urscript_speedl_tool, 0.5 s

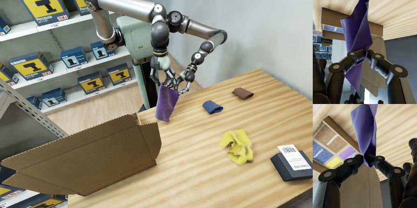R -32 459 542, -8 98 -16, 97 3 -25, 0, tips 0 -10 143, 23 78 145, 0 5 145, -23 77 145. L 62 603 617, -56 54 -62, 74 -1 -68, 0, tips 0 9 146, 23 -89 140, 0 -4 148, -23 -78 145. Base. Camera 805, -9 74 66, 99 12 0

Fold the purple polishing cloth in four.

speedl(in_tool([0.026, -0.007, 0.011, -0.08, 0.09, -0.36]), a=5) # right
rq_move(255) # right
set_thumb([0.000, 0.000, 0.000]) # right
set_index([0.000, 0.000, 0.000]) # right
set_middle([0.000, 0.000, 0.000]) # right
set_ring([0.000, 0.000, 0.000]) # right
speedl(in_tool([-0.001, 0.037, -0.067, 0.38, 0.42, 0.31]), a=5) # left
rq_move(255) # left
set_thumb([0.000, 0.000, 0.000]) # left
set_index([0.000, 0.000, 0.000]) # left
set_middle([0.000, 0.000, 0.000]) # left
set_ring([0.000, 0.000, 0.000]) # left
set_base([0.000, 0.000, 0.000])
